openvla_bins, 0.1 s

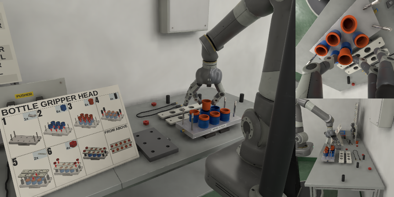R 278 11 1034, 8 85 52, -96 -7 26, 39, tips 0 -32 176, 30 95 176, 0 31 177, -30 95 176. Base. Camera 524, -4 -93 -36

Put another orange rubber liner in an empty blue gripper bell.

128 129 129 128 128 128 41 128 128 128 128 128 128 128 128 128 128 128 128 128 128 128
